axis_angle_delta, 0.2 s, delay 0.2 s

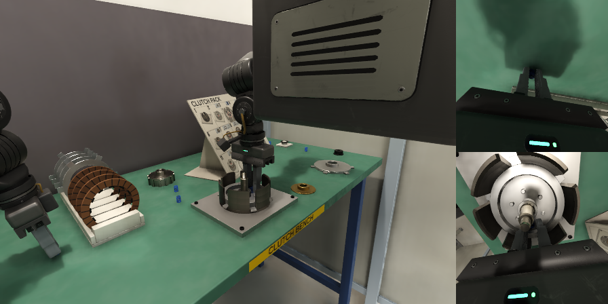R 375 -66 43, 0 0 -100, 100 6 0, 19. L 492 386 18, 1 -20 -98, 100 6 0, 13. Base. Camera -59 368 328, 74 -60 -29, -64 -77 -4

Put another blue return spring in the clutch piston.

right position: 0.0 0.0 0.5
left position: 0.0 0.0 0.6; rotation: 0.65 -0.44 0.62 0.1; gripper: 0.0
